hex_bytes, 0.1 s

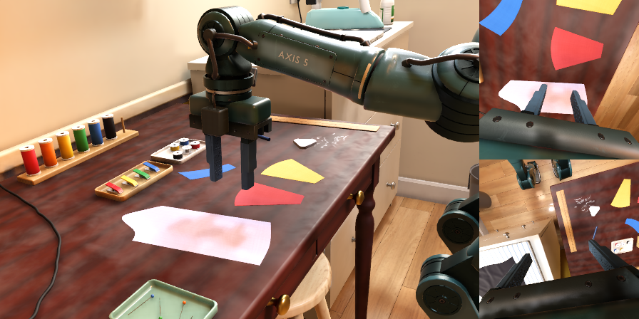R 175 73 1049, 0 100 0, -51 0 -86, 110. L -32 286 610, -5 100 -2, 83 3 -56, 46. Camera 352, -3 39 92, 100 7 0

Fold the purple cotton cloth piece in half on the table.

8008008008008008000007738968097F2817770940
